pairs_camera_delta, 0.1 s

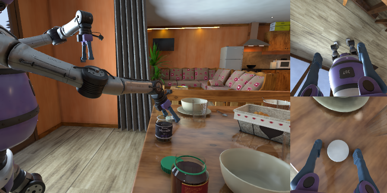R 145 112 903, 49 75 44, 49 18 -85, 90. L -326 -219 919, 0 98 21, 62 16 -77, 100. Camera 317, 0 -98 -21

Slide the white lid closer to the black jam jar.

R: position x=+0 y=+0 z=+0 grip=-40 | L: position x=+0 y=+0 z=+0
